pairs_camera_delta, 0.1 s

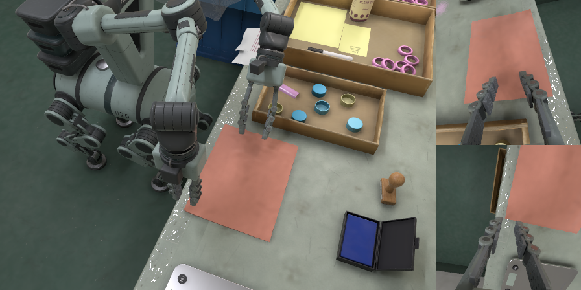R -67 102 772, 0 60 80, 94 28 -21, 26. L 89 -40 902, -19 96 21, -96 -22 16, 44. Camera 1500, 0 -60 -80

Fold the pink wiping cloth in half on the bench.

R: position x=+0 y=+0 z=+0 rotation rx=-0.1 ry=+0.0 rz=+0.0 | L: position x=-32 y=-25 z=+15 rotation rx=+0.0 ry=+0.9 rz=+1.2 grip=-19
